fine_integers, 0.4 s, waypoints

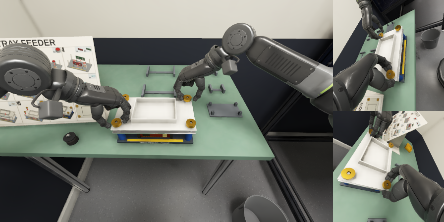R 557 -71 102, -1 -1 -100, 25 97 -1, 32, tips 15 23 124, 24 70 125, 6 70 125, -10 40 64, -22 40 56. L 442 158 102, 0 1 -100, -56 83 1, 32, tips 15 -23 124, 24 -71 125, 6 -71 126, -10 -40 62, -22 -40 57. Base. Head 1 35. Camera 179 2 422, 69 1 -72, 1 -100 0
55720,-7109,10207,-4033,-31111,141,3206,1475,2332,12432,2376,7045,12521,596,7031,12520,-994,4049,6351,-2181,3981,5650,44158,15808,10250,-9126,30025,138,3243,1476,-2325,12407,2414,-7058,12550,643,-7077,12557,-959,-4028,6241,-2171,-4037,5730,0,0,0,127,6086

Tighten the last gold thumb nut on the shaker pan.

55879,-7096,10231,7238,-30545,17,2259,1475,2831,12432,2376,6645,12521,596,6531,12520,-994,4049,6651,-2081,3881,5950,44100,15780,10312,-19245,24855,147,2294,1476,-2725,12407,2360,-6563,12549,647,-6483,12555,-959,-4028,6641,-2071,-3937,5930,-15,-12,-6,124,6086
